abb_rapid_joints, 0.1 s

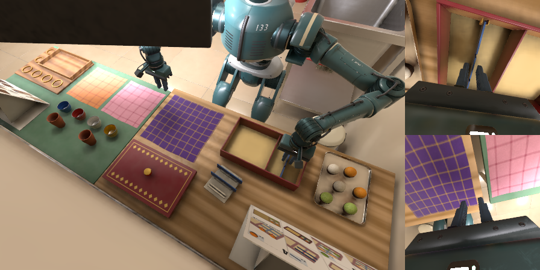R joints 89 65 -82 121 93 -96 56, 382 -265 122, 0 0 -100, 0 -100 0, 26. L joints 72 72 -78 110 83 -87 39, 411 349 41, 1 0 -100, 1 -100 0, 18. Torso joints 302. Base. Camera 860 268 785, -44 -31 -85, -51 86 -5
T_ROB_R: MoveAbsJ [88.7,65.0,-82.1,121.0,93.0,-96.1,56.2], vmax, fine, tool0;
T_ROB_R: g_MoveTo 26.2;
T_ROB_L: MoveAbsJ [71.9,71.7,-77.7,110.2,82.7,-87.2,38.5], vmax, fine, tool0;
T_ROB_L: g_MoveTo 18.1;
Set_torso [302.5];
Set_base [0.0,0.0,0.0];

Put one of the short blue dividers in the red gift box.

T_ROB_L: MoveAbsJ [75.1,71.9,-75.1,110.9,85.7,-92.2,38.8], vmax, fine, tool0;
